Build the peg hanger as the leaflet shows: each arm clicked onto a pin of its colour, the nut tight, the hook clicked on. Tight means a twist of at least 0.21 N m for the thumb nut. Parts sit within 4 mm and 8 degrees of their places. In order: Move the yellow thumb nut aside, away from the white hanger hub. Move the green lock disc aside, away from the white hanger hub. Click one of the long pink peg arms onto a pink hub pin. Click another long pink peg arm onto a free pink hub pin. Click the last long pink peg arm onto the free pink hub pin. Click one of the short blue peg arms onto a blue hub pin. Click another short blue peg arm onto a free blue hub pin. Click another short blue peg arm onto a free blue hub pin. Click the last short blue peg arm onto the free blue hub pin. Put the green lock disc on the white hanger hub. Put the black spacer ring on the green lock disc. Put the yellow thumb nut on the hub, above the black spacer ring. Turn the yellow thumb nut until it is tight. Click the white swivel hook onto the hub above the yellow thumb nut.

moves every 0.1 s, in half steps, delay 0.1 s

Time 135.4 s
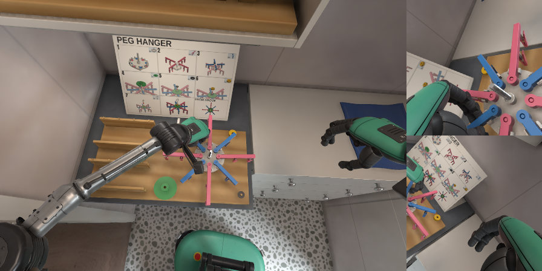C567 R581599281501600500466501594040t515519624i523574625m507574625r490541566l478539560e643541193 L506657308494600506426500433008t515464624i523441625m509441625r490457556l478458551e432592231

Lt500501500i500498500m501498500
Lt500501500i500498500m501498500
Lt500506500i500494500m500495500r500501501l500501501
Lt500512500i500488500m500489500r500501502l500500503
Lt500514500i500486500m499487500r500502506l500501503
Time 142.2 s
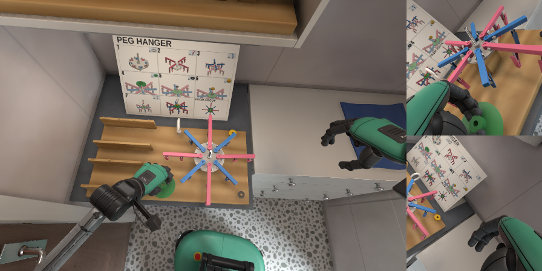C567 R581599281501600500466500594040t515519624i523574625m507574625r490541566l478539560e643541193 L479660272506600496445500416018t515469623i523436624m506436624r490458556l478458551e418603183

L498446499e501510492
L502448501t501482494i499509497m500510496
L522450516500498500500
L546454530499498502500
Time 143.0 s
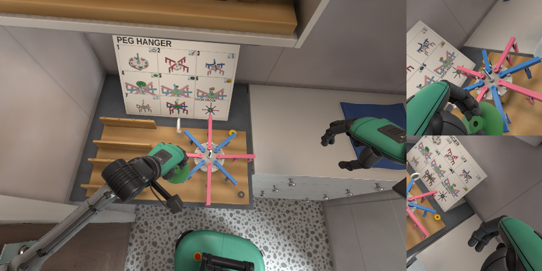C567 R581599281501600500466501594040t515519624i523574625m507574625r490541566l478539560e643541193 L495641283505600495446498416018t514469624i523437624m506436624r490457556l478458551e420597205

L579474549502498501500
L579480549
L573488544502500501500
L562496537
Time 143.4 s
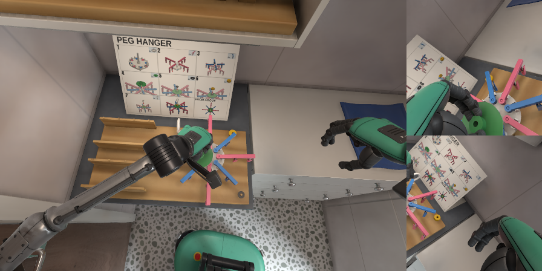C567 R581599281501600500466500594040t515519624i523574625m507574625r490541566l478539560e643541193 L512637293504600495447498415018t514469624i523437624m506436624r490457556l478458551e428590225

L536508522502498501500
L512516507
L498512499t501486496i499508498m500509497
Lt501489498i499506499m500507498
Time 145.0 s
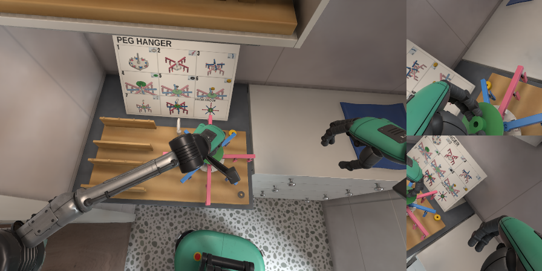C567 R581599281501600500466500594040t515519624i523574625m507574625r490541566l478539560e643541193 L517643295502600497447499415018t514470624i523438625m506436625r490457556l478458551e431590230

hold
hold
L500508500
L501516498
L499526497t502488497i499506498e499500502
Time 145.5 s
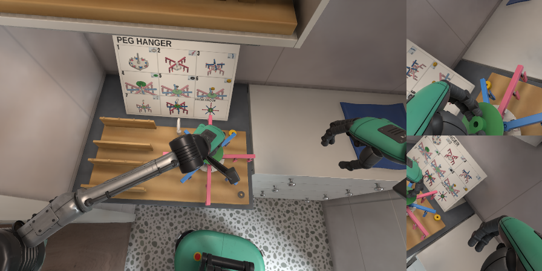C567 R581599281501600500466500594040t515519624i523574625m507574625r490541566l478539560e643541193 L517644295502600497447499415018t514470624i523438625m506436625r490457556l478458551e431590230

L499532497
L500532500
L500530500
L499520497
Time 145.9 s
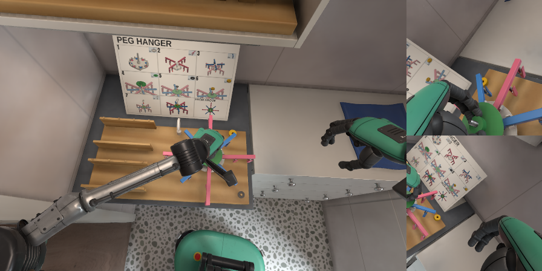C567 R581599281501600500466501594040t515519624i523574625m507574625r490541566l478539560e643541193 L517651295502600497447499415018t515470624i523438625m506436625r490457556l478458551e432591231

L501510498
L501504498
hold
L498502499
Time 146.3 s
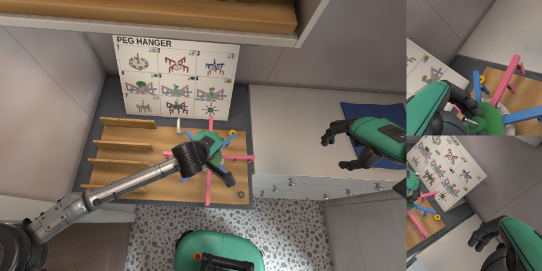C567 R581599281501600500466500594040t515519624i523574625m507574625r490541566l478539560e643541193 L517653295502600498447499415018t515470624i523438625m506436625r490457556l478458551e432592231

Lt501487496i499507497m500507497
Rt500501500i500499500m500499500 Lt501489497i499506498m500506498
R496492498500502500500 Lt500496499i500502499m500502499
R489492495500506500500e501504503 Lt500501500i500499500m500499500
R472528488500516500500e496506515 L500500500t500502500i500499500m500498500
R457572484500524500500e485504530 L500498500t500502500i500498500m500498500
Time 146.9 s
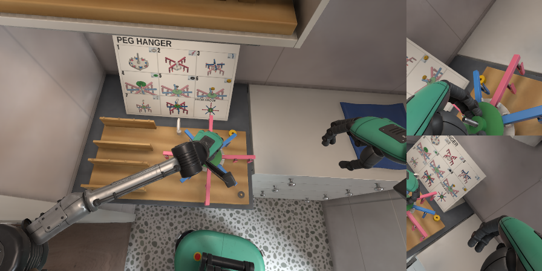C567 R580598281500600500469500595038t515520624i523574625m507573625r490541566l478539560e642542195 L517653295502600498447499415020t515471624i523436624m506435624r490457556l478458551e432592231

R447592482500528500500e476504546 Lt500503500i500498500m500498500
R445596481500528500500e471512557 L498498499t500506500i500494500m500494500r500501501l500501501
R446596479500528500500e468522569 L498488499i500494501r500500503
R449596478502530501500e456524573 L491472501500502500500m500496501r500501504l501502505
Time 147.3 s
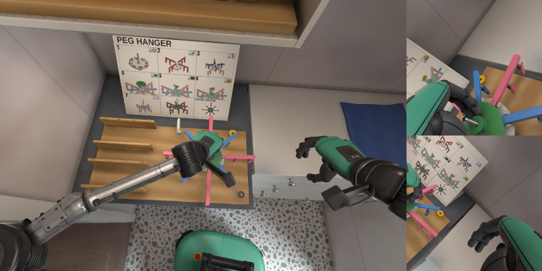C567 R569618277501600499489501599038t515520624i523573625m507573625r490541566l478539560e636544207 L517653295502600497447499415029t515476624i523432625m506431625r490458557l478459551e432592231

R448596480502530501500e434514568 L465458505500514500500r500503504l501501504
R448598480500530500500e416512564 L434452507500524500500i501499500r500502506l501501506
R450598481500530500500e423530569 L412448508500530500500
R450596481502528501500e440564579 L405448507500534500500l500501504
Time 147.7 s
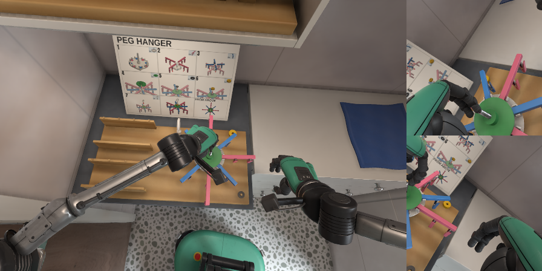C567 R558639273500600499511500599038t515520624i523573625m507573625r490541566l478539560e621549222 L508644296501600498437499422035t515478624i524429625m506428625r490460563l479460557e426592222

R451598481502528501500e451594584 L405454509500534500500r500500502l500500502
R455596483499528502500e459612576 L403464508500534500500l500500501
R462582486499524502500e467608558 L400474510500534500500
R474564489502516501500e482592538 L396484510499534502500
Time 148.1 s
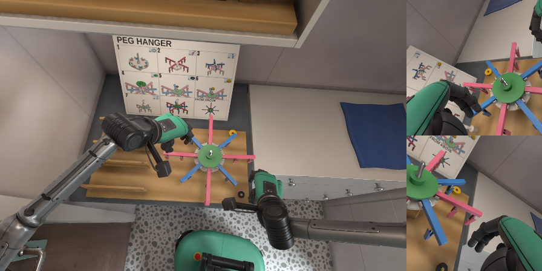C567 R547660269500600499531501595038t515520624i523573625m507573625r490541566l478539560e611571237 L486635298501600499420501440035t515478624i524428625m506428625r490460565l479461559e422594214

R486542492502510501500e493564521 L392496508499532502500
R495526496e500540511 L395504507499530502500
R500512500e500520504 L410512507499528502500
L430518505499524502500
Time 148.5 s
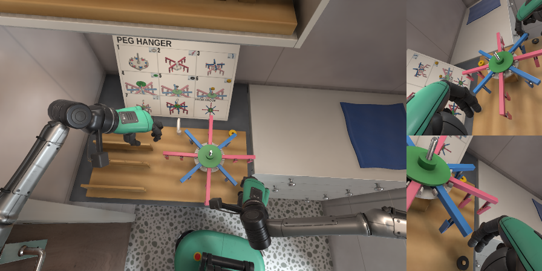C567 R545668268499600500538500593038t515520624i523573625m507573625r490541566l478539560e611580240 L464634300501600500408501460035t515478624i524428625m506428625r490460566l479461559e422594213

L460522502499514502500
L487518501500506500500
L500512500
R501500498
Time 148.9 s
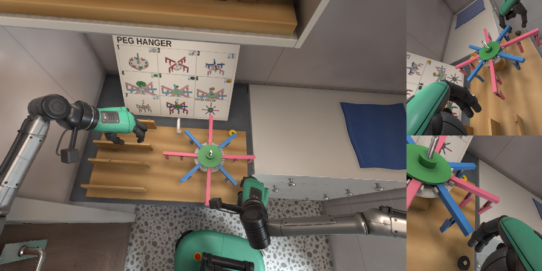C567 R545669268499600500537500593038t515520624i523573625m507573625r490541566l478539560e611580240 L457639300501600500405501469035t515478624i524428625m506428625r490460566l479461559e423595214

hold
hold
R502516501
R504530500e502532505
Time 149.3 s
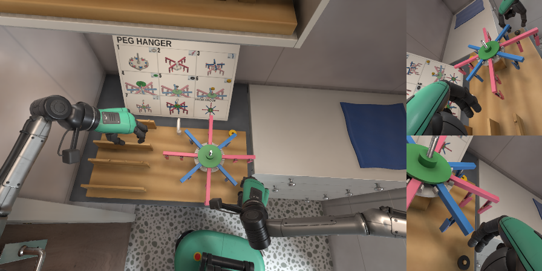C567 R545670268499600500537500593038t515520624i523573625m507573625r490541566l478539560e610581240 L457639300501600500405500469035t515478624i524428625m506428625r490460566l479461559e423594214

R504532500e508542506
R504526502e503530503
R503516499e499516502
Re502508501
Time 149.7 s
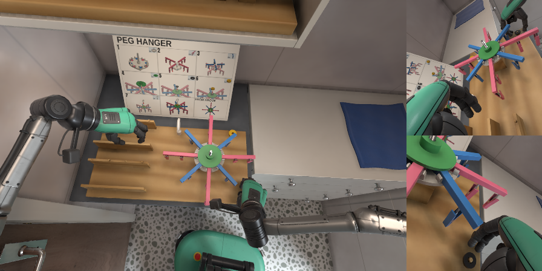C567 R546676268499600500537500593038t515520624i523573625m507573625r490541566l478539560e611587241 L457638301501600500405500469035t515478624i524428625m506428625r490460566l479461559e423594214

hold
hold
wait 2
Rt500505500i500494500m500494500
Rt500511500i500489500m500489500
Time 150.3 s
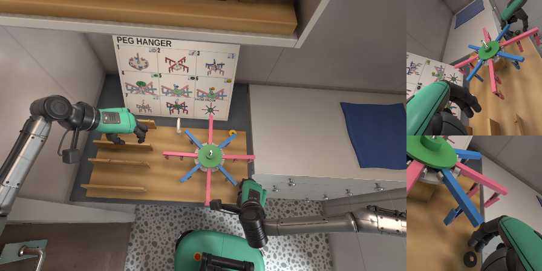C567 R546676268499600500537500593036t515521624i523572626m507572625r490541566l478539560e612588241 L457639300501600500405500469035t515478624i524428625m506428625r490460566l479461559e423594214

Rt500512500i500488500m500488500
Rt500510500i500494500m500495500
Rt500501500i500497500
Rt501506498i499496499m499496498r500500499l501500499
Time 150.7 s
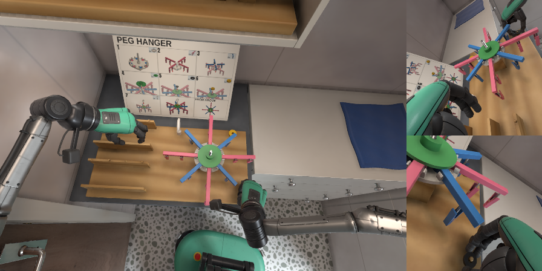C567 R546676268499600500537500593019t515529625i524563626m507564626r490541566l478539560e612588241 L457639300501600500405500469035t515478624i524428625m506428625r490460566l479461559e423594214

R500500500t501514495i499492497m499491496r500500497l501500497
hold
Rt501515495i499492497m500492497r500500497
R500498500r500500497l501501497
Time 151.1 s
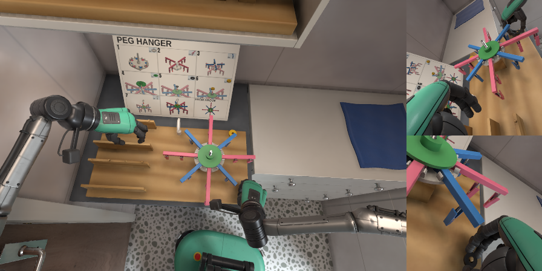C567 R546676268499600500537500593016t515531624i524562625m506562625r490540563l479539557e612588241 L457639300501600500405500469035t515478624i524428625m506428625r490460566l479461559e423594214

hold
Rt502514496r500500497
Rr500500497l500500498
hold
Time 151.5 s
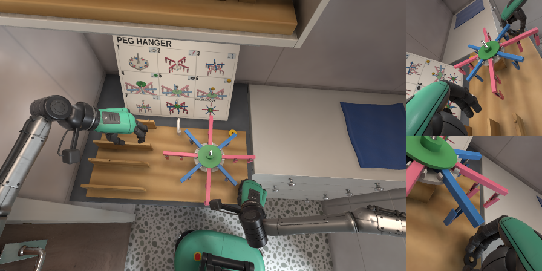C567 R546676268499600500537500593016t515531624i524562625m506562625r490540560l479540554e612588241 L457639300501600500405500469035t515478624i524428625m506428625r490460566l479461559e423594214

Rr500501497l500500498
R500500500
hold
R500496500r500501498l500501499
R500484500
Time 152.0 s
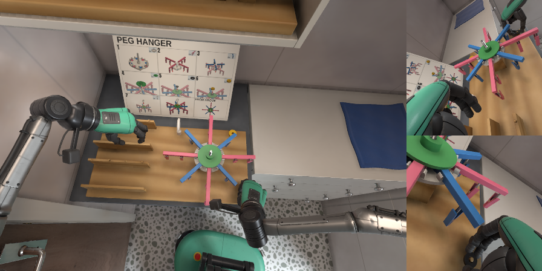C567 R546675268499600500537500593016t515531624i524562625m506562625r490541557l479540552e612588241 L457639300501600500405500469035t515478624i524428625m506428625r490460566l479461559e423594214

R500464500
R499440502r499501499l500501499
R495420507
R481412518501492498500
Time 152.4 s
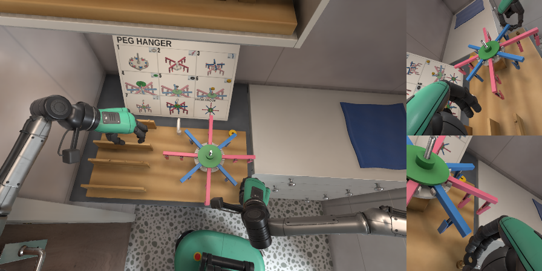C567 R545663269499600500537500593016t515531624i524562625m506562625r490542556l478542551e614581240 L457639300501600500405500469035t515478624i524428625m506428625r490460566l479461559e423594214

R464414534500478500500t502517495i498491498m499492497r500501500
R448424552498466499500t502514496i499492498 L498500499
R437438566500462500500m500493498
R428450571500460500500t502515495m500492497 L500500500
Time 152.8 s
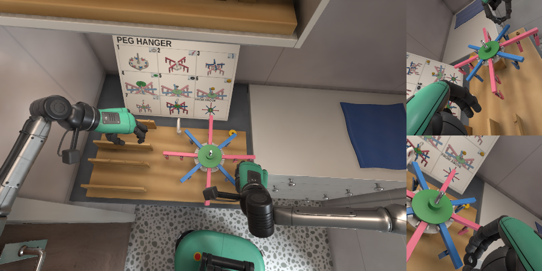C567 R535647279500600500517500599015t515531624i524562626m506560625r490543556l478542551e612575239 L457639300500600500405500469035t515478624i524428625m506428625r490460566l479461559e423594214

R425456574502460501500t502518494i498490496
R426464571501462503500t502519494i497489496
R434476563501466503500t502520494i497488496m500494498e460534511
R453494545501474503500e473544512
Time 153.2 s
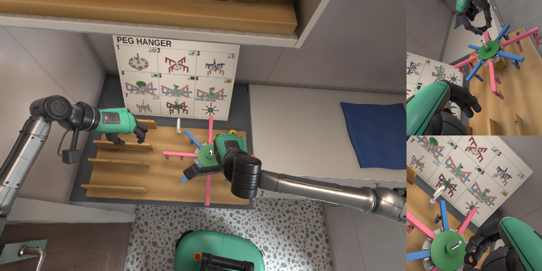C567 R519639294500600499489501599013t515532624i523562625m506559624r490543556l478542551e602579241 L457639300500600500405500469035t515478624i524428625m506428625r490460566l479461559e423594214

R477512523502486501500t503519493e491538507
R495514507e500526504
Rt503515495i498488496m500494497e504512502
Rt502512497i499490497m500495498
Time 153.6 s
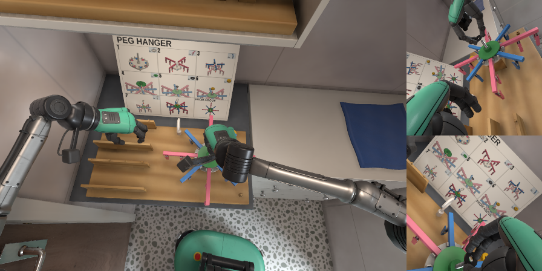C567 R517641297500600499483501599012t515533623i523562626m506559625r490543556l478542551e601584242 L457639300500600500405500469035t515478624i524428625m506428625r490460566l479461559e423594214

R499500497501500503500
Rm499493497
R500500500500500500500t500509497
R500500500t500508497i500498500
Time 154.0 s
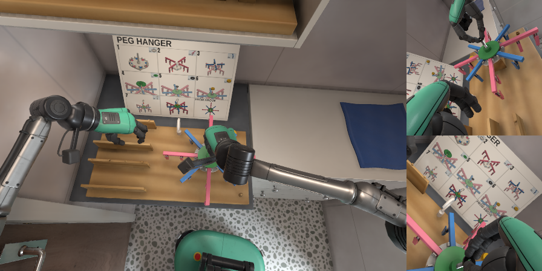C567 R517641297500600500483500598005t516537623i523553623m506560625r490543556l478542551e601584242 L457639300501600500405500469035t515478624i524428625m506428625r490460566l479461559e423594214

R498500499t500507497i500501500e499512502
R496500498t500505498i500502501m500494497e499514502
Rt500504499m500494498e499514502
R498500499t500505499e499514502
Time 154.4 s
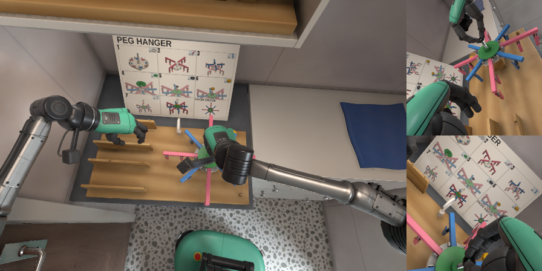C567 R516641297500600500483500598006t515536623i523555624m506560626r490543556l478542551e601587242 L457638300501600500405500469035t515478624i524428625m506428625r490460566l479461559e423594214

R499504497e501522503
R501506498e501520503
R500506500t500495502i501504501m501503501r500497510l501497509e499516502
R500506500e502514501
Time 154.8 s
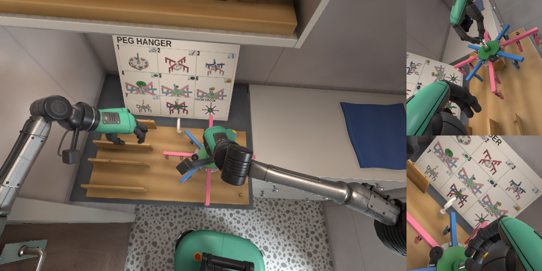C567 R516642297500600500483500598000t515540622i523556624m506555624r490542558l478541552e601591242 L457639300501600500405500469035t515478624i524428625m506428625r490460566l479461559e423594214

R500506500i501504501
R500506500r500500502l500500502
R500504500r500500501
hold
